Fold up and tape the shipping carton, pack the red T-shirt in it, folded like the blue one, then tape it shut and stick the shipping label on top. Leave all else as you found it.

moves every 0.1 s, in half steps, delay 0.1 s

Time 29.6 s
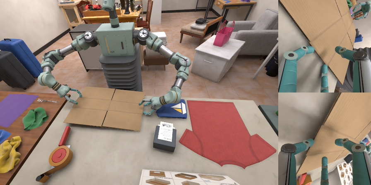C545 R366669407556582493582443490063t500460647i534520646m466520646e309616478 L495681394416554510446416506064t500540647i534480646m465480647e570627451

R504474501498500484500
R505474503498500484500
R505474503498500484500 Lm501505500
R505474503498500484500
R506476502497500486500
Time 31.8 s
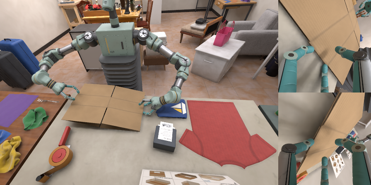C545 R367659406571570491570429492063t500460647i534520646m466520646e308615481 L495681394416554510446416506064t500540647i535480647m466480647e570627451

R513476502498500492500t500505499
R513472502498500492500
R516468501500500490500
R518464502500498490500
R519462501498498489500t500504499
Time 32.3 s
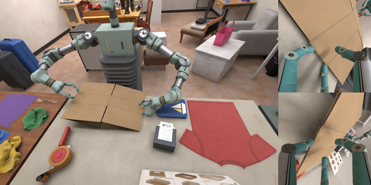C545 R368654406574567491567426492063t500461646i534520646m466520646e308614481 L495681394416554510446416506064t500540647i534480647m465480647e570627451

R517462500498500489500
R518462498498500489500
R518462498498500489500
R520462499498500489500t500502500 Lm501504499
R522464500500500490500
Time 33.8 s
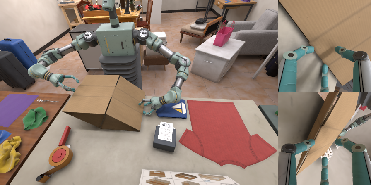C545 R379633405585552489552415494061t500463646i534520646m466520646e308613479 L495681394416554510447416506064t500540647i534480646m465480647e570627451

R530474499500498490500t500497501 Lm502503500
R532476500498500489500t500497501 Li500502501
R530478499498500489500t500496501
R527482499500500490500
R526484498498500492500 Li499503500
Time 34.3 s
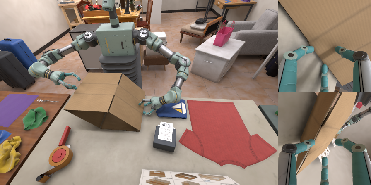C545 R384628404588547489547412495061t500463646i534520646m466520646e309614477 L495681394416554510447416506064t500540647i535480647m466479647e570627451

R524488500498500492500t500495502
R522490500t500494502 Lm501504499
R517494500499500494500
R514496500t500492501
Lm501505499
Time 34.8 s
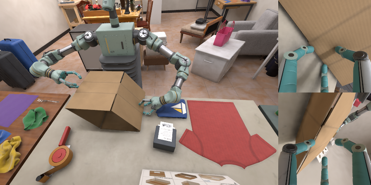C545 R388624404590543489543410495061t500463646i534520646m466520646e310615476 L495680394416554510447416506064t500540646i535480647m466479647e570627451

Rt500492501 Li499504500
R510502500499498497500t500492502
hold
hold
hold
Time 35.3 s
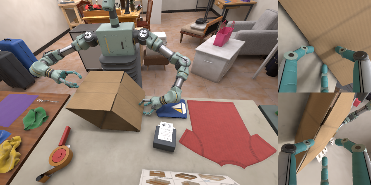C545 R388624404590543489543410496062t500461646i534520646m466520646e310615475 L495680394416553510447415506064t500540646i535480647m465480646e570628451

Rt500492502
R509504501 Li499504499
R512500501
R514498500 L494496501
R517496500
R519494501 L494494501m501506500
R522490500t500493501 Lt500501501
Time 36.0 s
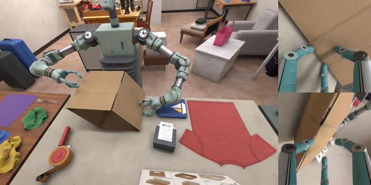C545 R389622404590543489543410495064t500459647i534520646m466520646e311614474 L495680394416553510448415506064t500540646i535479647m465479647e570628451

R524488500 L494494501
R526486498 L494494501i499505499
R527484499t500497501 L493494503
R531482497 L492492502i499506499m501507498
R534482499t500499500 Lt500501501
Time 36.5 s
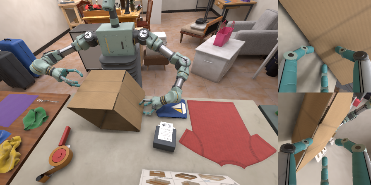C545 R394619403590543489543410496066t500456647i534520646m466520646e312614471 L495679394415552510448415506060t500538646i534483646m466483647e570627451

R534482499 L494494501i500498500m500500499
R534482499t500501500 Li501496501m500496501
R536482498t500502500 L493498503t500505502m499495501
R536484498t500503500
R536486498 Lt500505501i500499500
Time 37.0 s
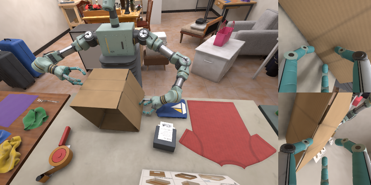C545 R399616403590543489543410496064t500458647i534520646m466520646e313614468 L495678393415552510448415506062t500539647i535481647m466481647e570627451

R536486498t500501500 L495498504
R536486498499500497500 L495496504
R536488498
R536488498
R537488499t500499501
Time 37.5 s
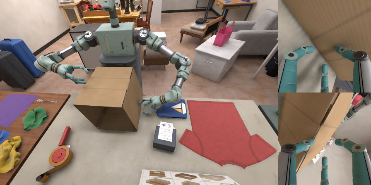C545 R407613402590542489542409496062t500461646i534520646m466520646e316614462 L495678394416553510448415506064t500540647i534480647m466481647e571627451

R537490499
R537492499 L496498502t500502500
R534494499
R534494499 Lt500501500
R534496499t500498500
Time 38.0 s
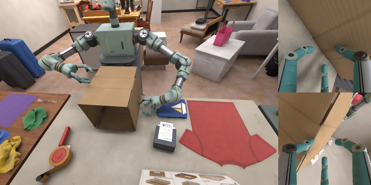C545 R414611401590542489542409496063t500461647i534520646m466520646e320614457 L495678394416553510448415506064t500541647i534480647m466481647e571627451

R534496499
R533498498 Lt500501500
R533498498 Lt500501500
R533500498
R533500498
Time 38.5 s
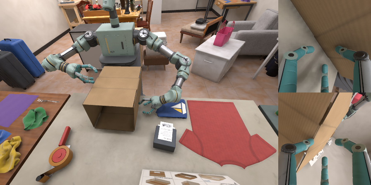C545 R422611400590542490542409496064t500459647i534520646m466520646e323615453 L495678394416553510447415506063t500540646i534480647m466481647e571627451

R531500497 Lt500501501
R530500499t500501500
R527502499
R523502501
R519502501t500502499
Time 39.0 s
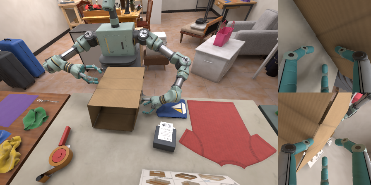C545 R427612399590542489542409496064t500459647i534520646m466520646e326616450 L495678394416553510447415506063t500539647i534480647m466481647e571627451

R516502501 Lt500503500
R513502502t500501500
R511502502
Lt500503500
R504500501t500501500
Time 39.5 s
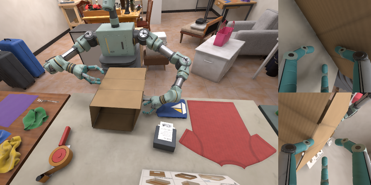C545 R431613399590542489542409496063t500460647i534520646m466520646e328616448 L495678394416553510447415506063t500539646i534480647m466481647e571627451

L498496503t500504501
hold
hold
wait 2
R498498503
R495498504 Lt500502500
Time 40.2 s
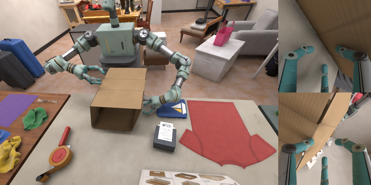C545 R431613399590542489542409496063t500460647i534520646m466520646e328617447 L495678394416553510447415506064t500541647i534480647m466481647e571627451

R489496505
R487496505
R482496505 Lt500501500
R481496506 Lt500499500
R479496505 Lt500498500
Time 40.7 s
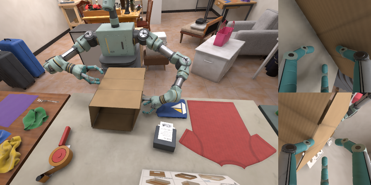C545 R429613399590542489541409496062t500461646i534520646m466520646e327616449 L495678394416553510447415506065t500542647i534480647m466481647e571627451

R479496505t500499500
R481496504
R482496505t500498500
R486498503
R491498503t500497500
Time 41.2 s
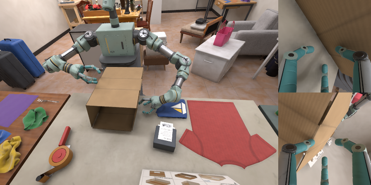C545 R425612400590542489541409496061t500462646i534520646m466520646e325616451 L495678394416553510447415506064t500540647i534480647m466481647e571627451

Rt500496501
R496498502
Rt500495501
R499500502t500495501
hold
Rt500494501
hold
Rt500493501
hold
Rt500492501
R499498502
R496498502
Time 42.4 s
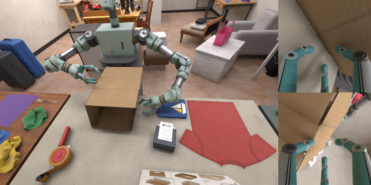C545 R424612400590542489541409496062t500462646i534520646m466520646e324616452 L495678394416553510447415506064t500540647i534480647m466481647e571627451

R491494503t500492502
R486490503t500492502
R481490504
R475492505499500497500t500493501
R468496505
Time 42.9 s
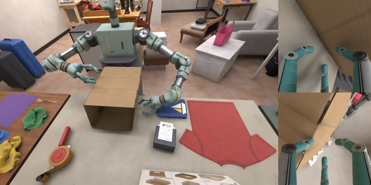C545 R421611400590541489541409496064t500458648i534520646m466520646e323615453 L495678394416553510447415506064t500540647i534480647m466481647e571627451

R459500506499500494500t500495500
R454504507499500494500
R448506508499500494500t500496500
R448508508500500493500
R453512509498500492500
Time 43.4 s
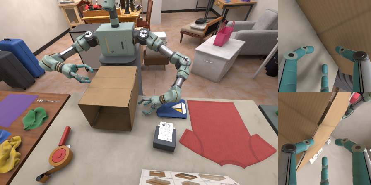C545 R411611401592538489537407496062t500461646i534520646m466520646e318616460 L495678394416553510447415506064t500540647i534480647m466481647e571627451

R460514509498500492500
R467516509498500492500t500492501
R473518508498500492500t500490501
R478522507500500490500t500488502
R480528508500500490500t500485502
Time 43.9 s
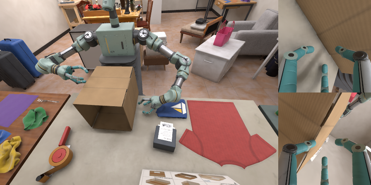C545 R404613402594532488532405498058t500467645i534520646m466520646e315618466 L495678394416553510447415506064t500540647i534480647m466481647e571627451

R480534508501500491500t500483503
R480540508501500491500t500479504
R483540508500500490500t500487502
R481534506498500492500t500503500
R484538506498500492500t500508499
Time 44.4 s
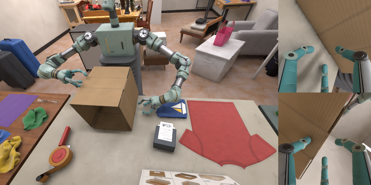C545 R400621403596525488525403497068t500452647i534520646m466520646e314623473 L495678394416553510447415506064t500540647i534480647m466481647e571627451

R485542504498500492500t500509499
R487546505500500490500t500507499
R488550507500500490500
R488558507498500492500
R494568505498500492500t500499500i500495500
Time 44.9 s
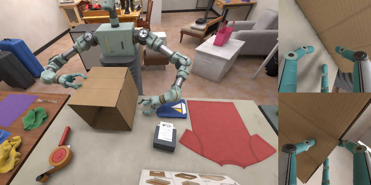C545 R397628404598518488518402499068t500462646i534528646m465528646e314627477 L495678394416553510447415506064t500540647i534480647m466481647e571627451

R497576505500498493500i501488500m502490500
R502582504501498496500i501481501m503484501
R505588503503500499500i501473501m505476501
R508592503503500502500i501465501m506468501
R514600505504500505500i498460501m506462501
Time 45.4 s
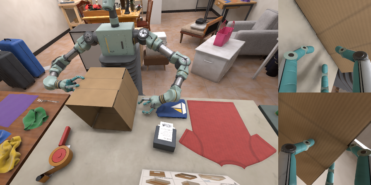C545 R393634404599507487507400501089t500461646i535548644m465547644e316633479 L494678394416553510447415506064t500540647i534480647m466481647e570627450

R507496497501500503500t500492500i504461501m500464501
Ri504457501m500460501
Ri505455500m500458500
Ri504462498m498464498
Ri503465496m496468497
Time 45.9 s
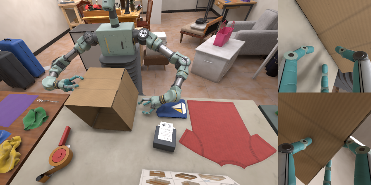C545 R392631403599503488503400501078t500453646i538532646m467531646e316634479 L495678394416553510447415506064t500540647i534480647m466481647e570627451

R509526504i503466496m494469497
R511528502i504466496m494470497
R512526501i505467496m493471497
R513526499t500500501i507467497m492471497
R513524499i507468497m491471497
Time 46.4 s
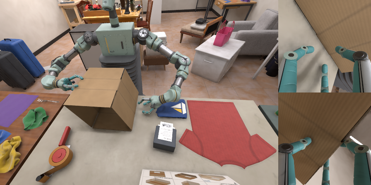C545 R391630404599503487504400502075t500452646i536527645m465526646e315633480 L494678394416553510447415506064t500540647i534480647m466481647e570627451

Ri508468497m490471497
R513524499t500502500i510468496m488471496
Ri511468496m487471496
R511524498t500503499i512469495m486472496
R511524498t500504499i513470495
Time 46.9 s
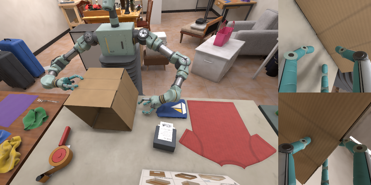C545 R391629404599504488504400502073t500451647i536523646m464522646e315632480 L494678394416553510447415506064t500540647i534480647m466481647e570627451

R510522500i514471496m485473497
R510520500t500504500i514472496m484475496
R510516500t500504500i515473496m484476496
R507510500i515475496m485478496
R504494501t500505500i512482496
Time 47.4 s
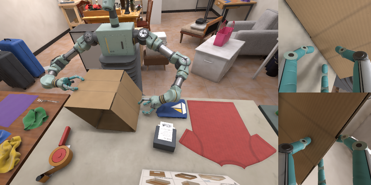C545 R392631404599506488506400500081t500453646i549501644m450502644e315632480 L495678394416553510447415506063t500540647i534480647m465481646e570627451

R497476505i501505501m502509502
R494474508i500507501m507517502 Lm500499500
R493476507i495516502m509519502 Lm500499500
R493482503t500501500i494516502m506513501
R494486501i495512501m503507500
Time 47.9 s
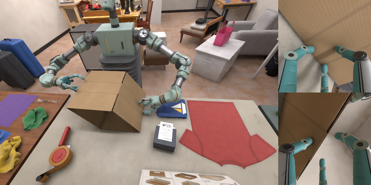C545 R390627404599507488507400501077t500455647i545516646m458521647e314630480 L495678394416553510447415506064t500540647i534480647m466480646e571626451

Rt500499500i496508500
hold
R501496503
hold
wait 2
R503496502 Lm499499501
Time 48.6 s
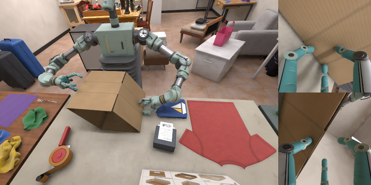C545 R390626404599507488507400501078t500453647i541524646m459524646e313629480 L495678394416553510447415506064t500540647i534480647m466480646e571626451

R504494501t500499500
R506492502
R509492501
R511490502t500501500
R513488502
R514486500 L499498502
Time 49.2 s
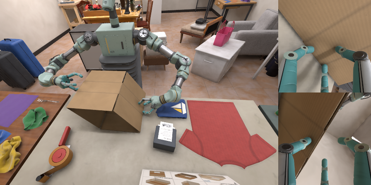C545 R391625404599507488507400501079t500452647i541524646m459524646e314629480 L495678394416553510447415506064t500540647i534480647m466480647e571626451

R517484500 L498498503
R520482499 L498498503m500500499
R524482500 L498498503
R527482499
R530480499 Lt500499500
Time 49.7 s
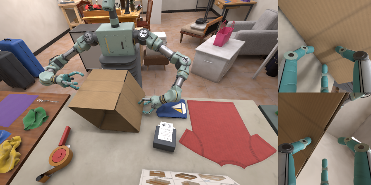C545 R395622403599507488507400501079t500452647i541524646m459524646e314629478 L495677394416553510448415506064t500541647i534480647m465480647e571626451

R532480500 L498498503
R530482499t500501500 Lt500498499
R529484500
R530484499t500501500 L497498501t500498500
R530486499
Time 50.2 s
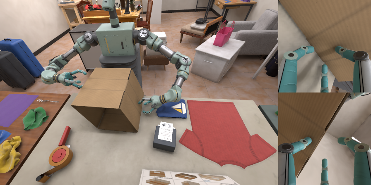C545 R401618403599507488507400501079t500453647i541524646m459524646e316629474 L495677394416553510448415506064t500539646i534480647m465480646e571626451

R528488497 L499496502
R527488499
R527488499 L498496503t500501500
R529490500 Lt500502501
R529492500
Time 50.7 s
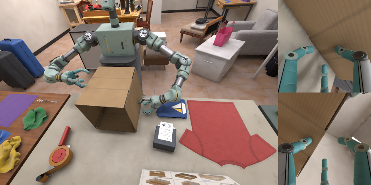C545 R408616402599507488507400501079t500453647i541524646m459524646e318629470 L495677394416553510447415506063t500538646i534480647m465480646e571626451

R529494500 L499496502
R527494499 Lt500502500
R527494499 Lt500503500
R527496499
R530498499 L498496503
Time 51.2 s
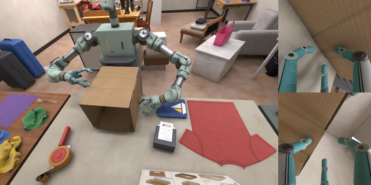C545 R414615401599507488507400500079t500453647i541524646m459524646e320630467 L495677394416553510447415506063t500539646i534480647m465480646e571626451

R527500499
R527500499 Lt500503501
R527502499
R527504499
R527504499 Lt500503500
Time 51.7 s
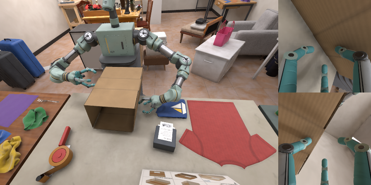C545 R420616401599507488507400501078t500453647i541524646m459524646e322631464 L495677394416553510447415506064t500539647i534480647m465480646e571626451

R527504499
R524506500t500499500
R522508500
R517508500
R514510500 Lt500503501
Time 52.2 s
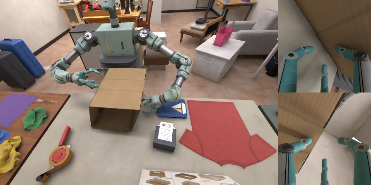C545 R425618400599507488507400501078t500453646i541524646m459524646e325633462 L495677394416553510447415506064t500540646i534480647m465480646e571626451

R512510501
R511510502
R509508501 Lt500503500
R508508503 L499496502
R506506502
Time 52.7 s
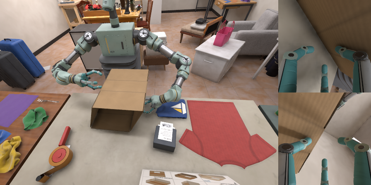C545 R427620400599507488507400501078t500453646i541524646m459524646e326634461 L495677394416553510447415506064t500540647i534480647m465480646e571626451

R504506501
R503504502
hold
R501502503
R501500503
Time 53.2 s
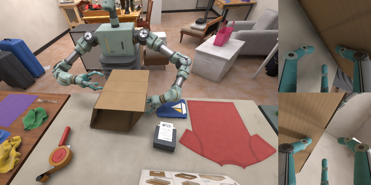C545 R428621399599507488507400501078t500453646i541524646m459524646e327635461 L495677394416553510447415506064t500540646i534480647m465480646e571626451

Rt500498500
hold
Lt500503501
Rt500498501
hold
hold
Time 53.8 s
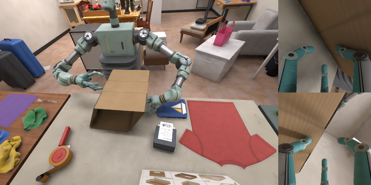C545 R428622400599507488507400501079t500452647i541524646m459524646e327635461 L495677394416553510447415506064t500540647i534480647m465480646e571626451

hold
hold
R498498503t500500499 Lt500502500
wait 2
R499496502
hold
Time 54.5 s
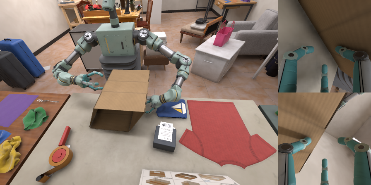C545 R428622400599507488507400501079t500452646i541524646m459524646e327635461 L495677394416553510447415506064t500541647i534480647m465480646e571626451

hold
Lt500501500
Rt500500501
hold
Rt500501501
Lt500501500
Rt500501500
hold
Lt500501500
Lt500499500
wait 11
R498498503
hold
R495496504
R492494504
R489492505
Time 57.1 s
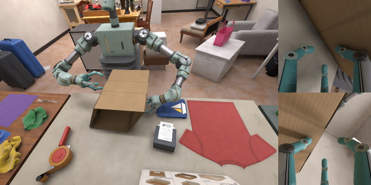C545 R428622400599507488507400501078t500453647i541524646m459524646e326635461 L495677394416553510447415506064t500540647i534480647m465480646e571626451

R488492504
R485492504
R481490504
R478490504
R475490505
